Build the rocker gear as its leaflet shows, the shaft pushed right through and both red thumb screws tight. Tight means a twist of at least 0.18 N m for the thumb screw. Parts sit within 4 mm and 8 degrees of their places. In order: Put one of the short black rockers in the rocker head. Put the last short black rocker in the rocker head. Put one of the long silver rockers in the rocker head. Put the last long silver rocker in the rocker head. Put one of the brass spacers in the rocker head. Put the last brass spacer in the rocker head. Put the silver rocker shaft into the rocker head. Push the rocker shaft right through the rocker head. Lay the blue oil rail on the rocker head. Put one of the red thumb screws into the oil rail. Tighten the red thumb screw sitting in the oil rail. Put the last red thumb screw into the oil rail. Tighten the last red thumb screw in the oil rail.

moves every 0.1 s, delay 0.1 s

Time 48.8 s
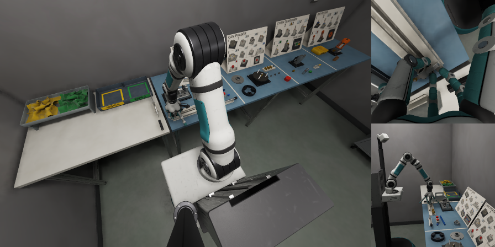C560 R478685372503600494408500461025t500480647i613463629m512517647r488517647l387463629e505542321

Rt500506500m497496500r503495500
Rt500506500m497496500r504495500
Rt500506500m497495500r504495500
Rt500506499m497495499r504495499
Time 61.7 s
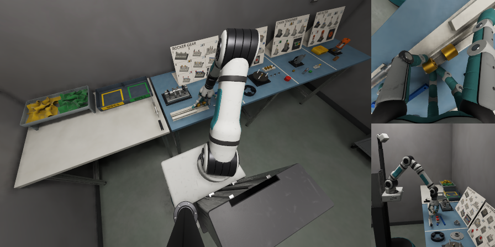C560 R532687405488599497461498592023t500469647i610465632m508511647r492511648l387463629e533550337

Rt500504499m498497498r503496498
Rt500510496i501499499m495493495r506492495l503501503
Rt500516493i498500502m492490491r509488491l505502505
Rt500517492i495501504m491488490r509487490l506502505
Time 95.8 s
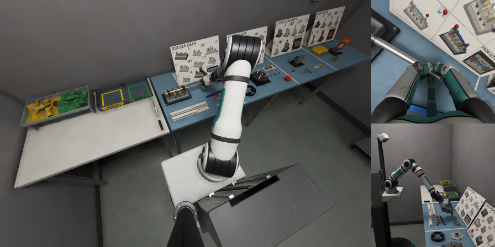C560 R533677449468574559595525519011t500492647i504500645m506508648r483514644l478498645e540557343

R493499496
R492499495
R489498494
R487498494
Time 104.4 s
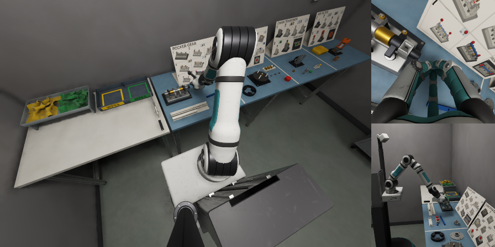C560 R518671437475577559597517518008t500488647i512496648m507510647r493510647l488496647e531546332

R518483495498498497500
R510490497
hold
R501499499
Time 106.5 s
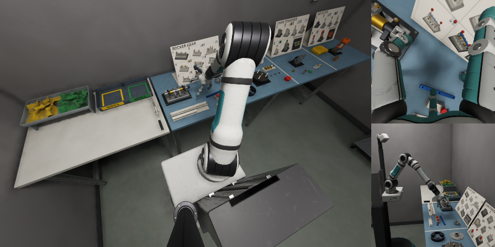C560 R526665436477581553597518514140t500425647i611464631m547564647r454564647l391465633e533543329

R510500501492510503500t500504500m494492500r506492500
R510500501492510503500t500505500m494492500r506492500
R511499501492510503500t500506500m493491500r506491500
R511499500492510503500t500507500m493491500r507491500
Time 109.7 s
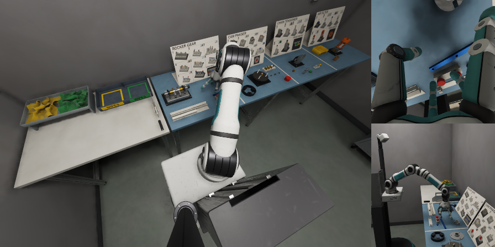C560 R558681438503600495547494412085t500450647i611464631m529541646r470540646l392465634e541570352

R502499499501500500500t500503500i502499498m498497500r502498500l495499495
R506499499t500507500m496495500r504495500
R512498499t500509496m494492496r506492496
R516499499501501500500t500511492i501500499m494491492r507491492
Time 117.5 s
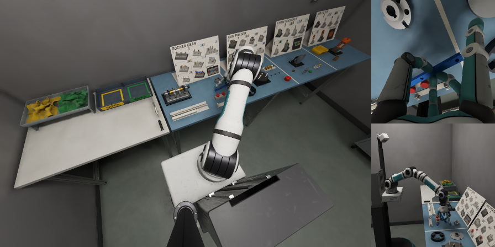C560 R582680441500600502549502413013t500485632i599468640m508512632r492512632l402468641e553576352

R476475494510482497500
R472478493511478496500
R469480492512477495500
R469481492512477494500
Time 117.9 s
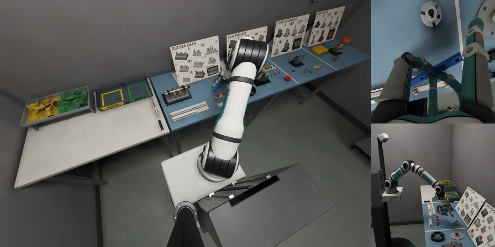C560 R571670440503598518572510431013t500485632i599468640m508512632r492512632l402468641e547561344

R469480493512476492500
R469481493512476491500m501495498
R468483493510477491500
R468484492509477491500
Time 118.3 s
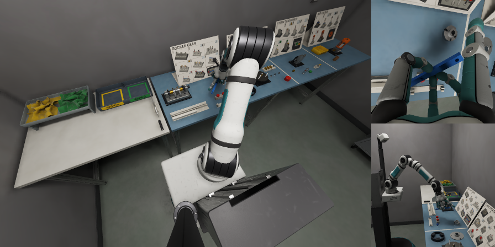C560 R558663438505593536592510463013t500485632i599468640m508512632r492512632l402468641e540548333

R467486493507477490500
R467488493505476489500
R466490493504476489500
R466492493502475490500
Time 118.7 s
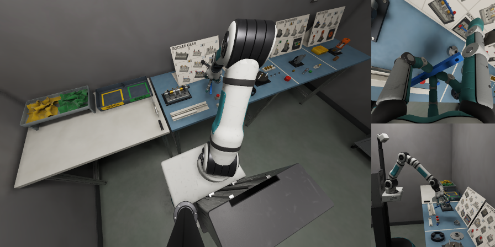C560 R544657435504588547600496498013t500485632i599468640m508512632r492512632l402468641e534541325

R465493493501475490500
R465493494500475490500
R465494493500475490500
R465495493501475490500
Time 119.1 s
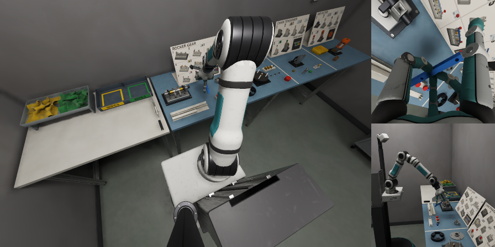C560 R528654433500587549592481534013t500485632i599468640m508512632r492512632l402468641e529538321

R465494493501474489500
R465494493501474489500m501495497r499494497
R465495494501475490500
R466497494500475490500
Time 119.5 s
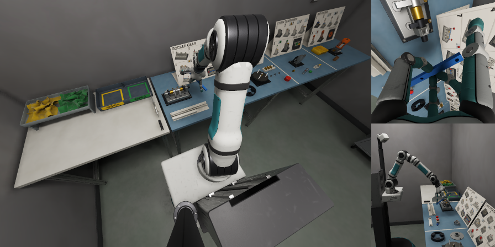C560 R513652430495587550568466565013t500485632i599468640m508512632r491511632l402468641e525537318

R466499494498476489500
R467501494497476489500
R468504495495477489500
R469507495492477489500
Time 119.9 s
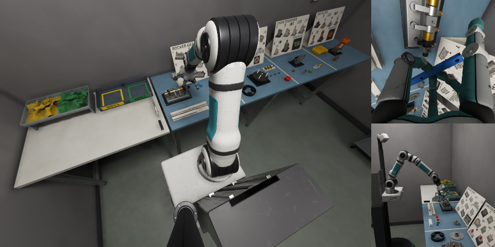C560 R498653428492589545534460585013t500485632i599468640m508511632r491511632l402468641e521537318

R470510495490478489500
R470512496488478490500
R471513496487478491500
R471514496487478492500
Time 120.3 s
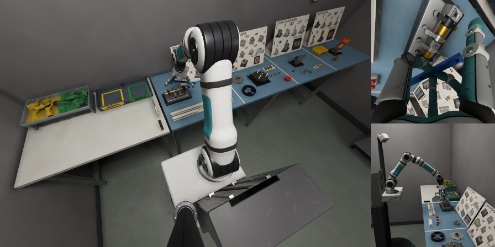C560 R485658426495596528497472596013t500485632i599468640m508511632r491511632l402468641e514542325

R473514496488479494500
R477515496489481495500
R483516497492486497500
R489516498495491499500
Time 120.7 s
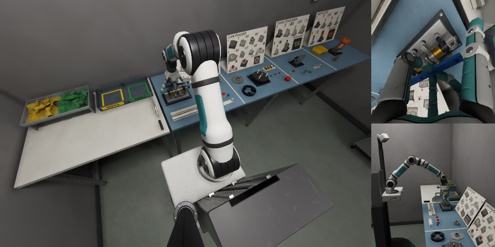C560 R474665423499600510467491594013t500485632i599468640m508511632r491511632l402468641e507551334

R496512498497495500500
R500508499m502495498
hold
R501500500
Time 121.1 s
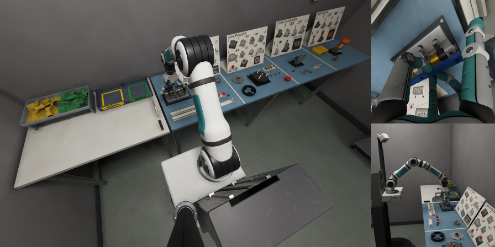C560 R472670423499600506461494592013t500485632i599468640m509511632r491511632l402468641e505555337

hold
hold
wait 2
R502499499500500499500
R503499500
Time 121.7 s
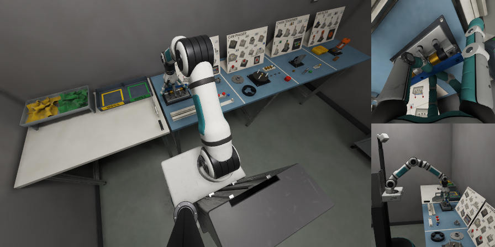C560 R472670423499600506461494592013t500485633i599468640m509511632r491511632l402468641e505556338

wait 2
R501499499
hold
R501499499501500500500
R501500499
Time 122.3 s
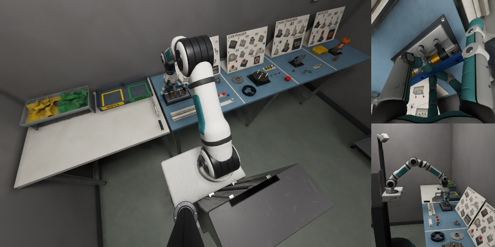C560 R472670423500600506461495592013t500485633i599468640m509511632r491511632l402468641e505556338

R501501499502500498500
R500502500504500497500
R500503500504500497500
R501504499502501498500
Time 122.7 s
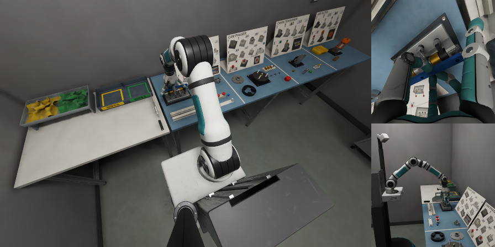C560 R472671423502600509461492592013t500485633i599468640m509511632r491511632l402468641e504555337

R502506499501501499500
R501506500
R501505499
R501504499
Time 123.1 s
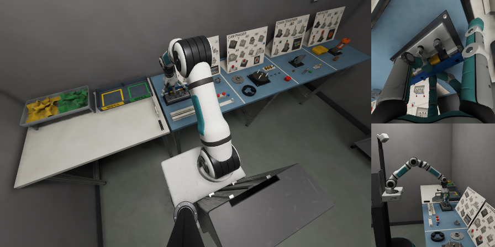C560 R472674424504599511461491592013t500485633i599468640m509511632r491511632l402468641e503556337

hold
hold
hold
hold
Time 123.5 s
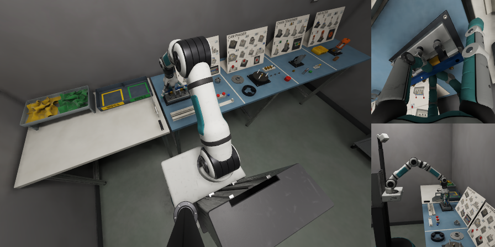C560 R472675423504599511461491592013t500485632i599468640m509511632r491511632l402468641e503556338

Rt500503498m500498499r500497498
Rt500500501m500499500r500499500l499500500
Rt500499500m500501500r500501500
Rt500499500m501501500r499501500
Rt500499500r499501500
Rt500498500m502501500r498501500l501500501
Rt500494500m504504500r496504500l500500501
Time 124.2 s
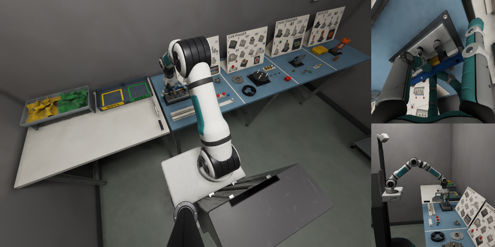C560 R472675423504599511461491592016t500483633i599468640m510512632r491513633l402468641e503557338

Rt500493500i506498495m504506500r496506500l493497495
Rt500496500i505498496l490497492
Ri510497492l492497494
Ri510497492l494498495
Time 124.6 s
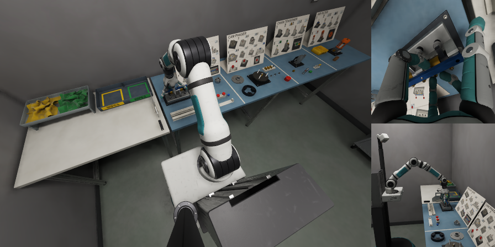C560 R472675423504599511461491592030t500477633i602467638m514518632r487518633l394466635e503557338

Ri507498494l494498494
Rl495498495
Ri505499496
hold
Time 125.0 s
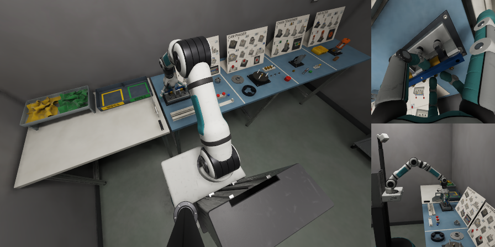C560 R472675423504599511461491592030t500477633i609465633m514518632r486518633l389464630e503556338

Rl499500499
R501498499
Ri501499499
R502493499
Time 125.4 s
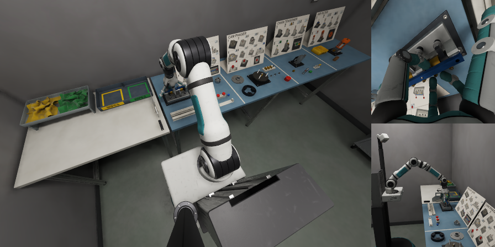C560 R472675423504599511461491592030t500477633i613464630m514518632r486518633l388463629e503556338

R505485499
R511476498
R519470496
R521472496
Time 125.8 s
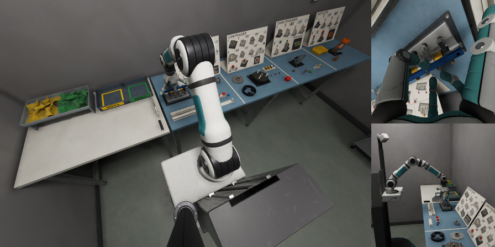C560 R476666423504599512461491592030t500477633i613463629m514518632r486519633l388463629e506551334

R518479496
R510488498
R505495499
hold
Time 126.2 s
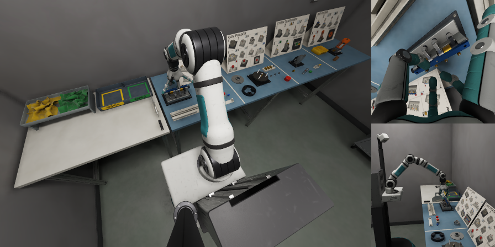C560 R481660422504599511461491592030t500477633i613463629m514518632r486519633l388463629e509548331

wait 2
Rt500497502i498501501m501502502r499502502l501500501
Rt500483511i492503506m509514511r490514511l507502506
Rt500462516i483506512m524533517r476533517l517505512
Rt500446511i478507514m531543512r469542512l523508515
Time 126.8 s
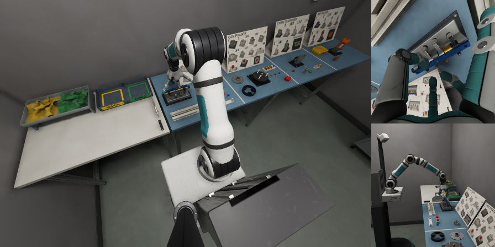C560 R481660422504599511461491592039t500472637i610464631m516522636r484522637l389464631e509548331

Rt500453503i481506512m527538503r473537503l520507512
Rt500470498m518525497r482525497
Rt500488497i494502503
hold
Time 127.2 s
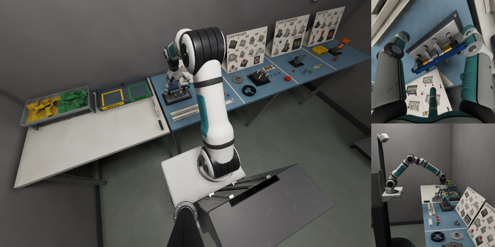C560 R481660422504599511461491592153t500414648i588471646m549568648r451567648l412472646e509548331

Rt500499499
R505499499500498500500t500504500i496501500m498497500r502498500l504501500
R511498499499494500500t500508500i493502500m496494500r504495500l507502500
R523498499499488499500t500510500i491503500m494492500r506492500l509503500
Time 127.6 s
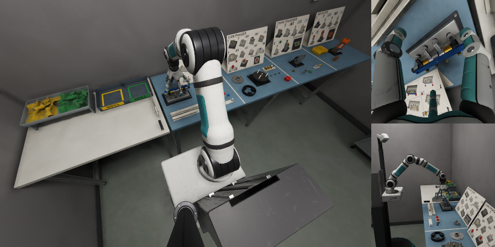C560 R482660422504599511460491591158t500411647i584473647m552572647r448572647l415473647e509548331

R536498500498481499500t500510500i491503500m494492500r506492500l509503500
R547497499497475498500t500508500i491503499m494492499r506492499l510503499
R552497499497473498500t500506500i490503499m494492499r506492499l510503499
R553497499497472498500t500505500i490503500m494492500r506492500l510503500
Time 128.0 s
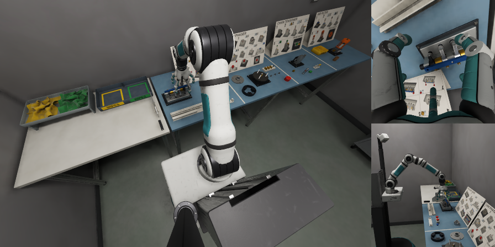C560 R495660422503600509438495578135t500424647i572477647m544561647r456561647l428477647e515546330

R553498499497471498500t500506500i490503500m494491500r506492500l510503500
R553498499497471499500t500507500i490503500m493491500r506491500l510503500
R553497499497471499500t500508500i489504500m493491500r507491500l511504500
R552499499498472499500t500508500i489504500m493491500r507491500l511504500
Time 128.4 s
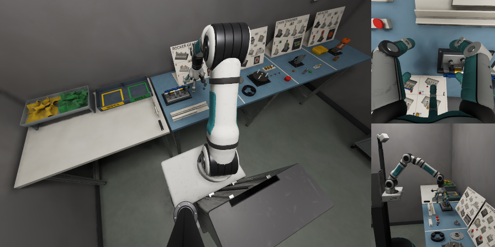C560 R518659421502600506411499545113t500432647i560480647m537550647r463551647l440480647e524545330

R551503499498472499500t500508500i489504500m493490500r507490500l511504500
R549510498498473499500t500508500i489504500m493490500r507490500l511504500
R546517498498475499500t500508500i489504500m493490500r507490500l511503500
R542523498498477499500t500509500i489503500m493491500r507490500l511503500
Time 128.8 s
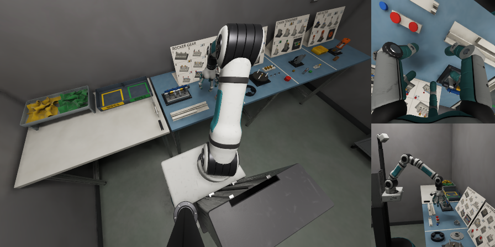C560 R540661421500600503400500505088t500442647i547485647m528539647r471540647l453485647e533546332

R539526499498478500500t500510500i488503500m493491500r507491500l511504500
R532523499499482500500t500511500i488503500m493491500r507491500l511504500
R522516499500488500500t500511500i489504500m496494500r506491500l511504500
R511508499500494499500t500511500i495502500m497495500r503495500l505501500
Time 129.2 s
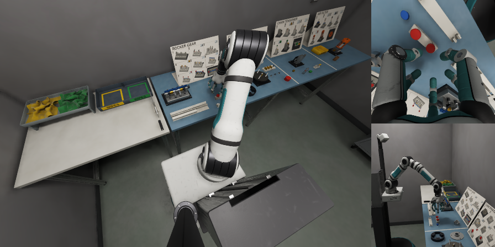C560 R556671421499600500404499474061t500454647i534489647m520528647r479529647l466489647e540552337

R504503499500498499500t500511500i496502500m498496500r502496500l504501500
Rt500508500
Rt500503499i494502498m496495498r504495498l507502498
Rt500502500i499500500m499500500r501500500l501500500
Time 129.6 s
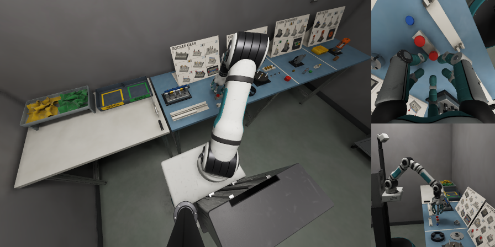C560 R559674421500600500405500468043t500468647i527492647m517523647r483523647l473491647e542553339

Rm500501500
Rt500504499i497501499m498497499r502497499l503501499
R498498498t500503500i501500500m501501500r499501500l499500500
hold
